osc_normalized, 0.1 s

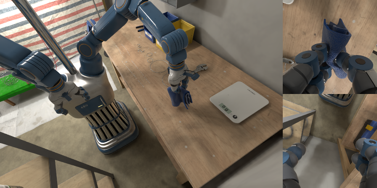R 370 0 185, 0 0 -100, -30 95 0, 79, tips 0 -51 116, 15 51 117, -15 50 118. L 529 447 146, 18 7 -98, 38 -93 0, 0, tips 0 15 117, 14 -8 120, -19 -5 118. Camera 825 170 642, -58 18 -80, 47 87 -14

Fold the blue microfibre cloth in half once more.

[0.000, 0.000, 0.000, 0.000, 0.000, 0.000, -0.39, 0.000, 0.000, 0.000, 0.000, 0.000, 0.000, 0.000, 0.000, 0.000, 0.007, 0.002, -0.001, 0.025, 0.025, -0.112, 1.00, 0.000, 0.000, 0.000, 0.000, 0.000, 0.000, 0.000, 0.000, 0.000]
